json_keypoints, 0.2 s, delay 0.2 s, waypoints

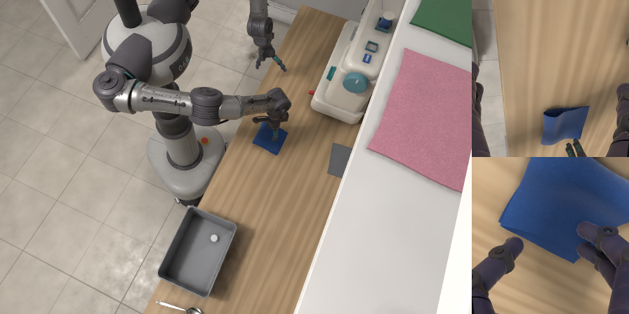R 414 8 841, 5 -7 -100, -56 82 -9, 34, tips 0 -23 96, 8 22 97, -8 22 97. L 321 205 902, 31 0 -95, 95 0 31, 83, tips 0 50 96, 8 -50 97, -8 -49 97. Camera 505 -493 1845, -15 34 -93, 91 42 0
{"right": {"points": [408.0, 16.5, 960.7, 429.4, -14.2, 843.5, 398.8, 30.3, 838.8], "thumb": [0.0, -23.3, 95.9], "index": [7.6, 22.2, 96.8], "middle": [-7.6, 22.2, 96.7]}, "left": {"points": [283.2, 204.5, 1016.3, 369.5, 205.0, 918.3, 271.5, 204.7, 886.2], "thumb": [0.0, 49.9, 96.2], "index": [7.6, -49.6, 96.9], "middle": [-7.6, -49.2, 97.1]}}

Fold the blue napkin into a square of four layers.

{"right": {"points": [407.1, 10.8, 961.7, 418.0, -21.0, 843.3, 399.8, 30.6, 840.5], "thumb": [0.0, -22.9, 96.0], "middle": [-7.6, 22.2, 96.8]}, "left": {"points": [283.0, 204.5, 1015.8, 369.4, 204.9, 917.8, 271.3, 204.6, 885.7], "index": [7.6, -49.0, 97.2]}}
